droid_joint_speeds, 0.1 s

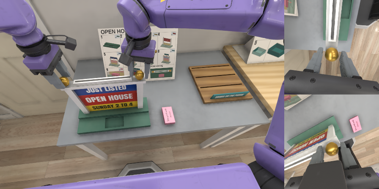R joints 133 21 66 97 100 98 -129, 445 -31 1041, 0 0 -100, -28 -96 0, 44. L joints 167 31 21 111 -11 -84 137, 442 239 1040, -1 0 -100, -99 12 1, 44. Torso joints 679. Base. Head -6 56. Camera 121 -7 1383, 56 -6 -83, -10 -99 0

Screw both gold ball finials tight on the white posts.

[0.00, -0.01, 0.01, -0.01, 0.00, 0.01, 0.00, 0.53, 0.02, -0.02, -0.03, 0.00, 0.03, 0.01, 0.05, 0.53, 0.000, 0.000, 0.000, 0.00, 0.00, 0.00]
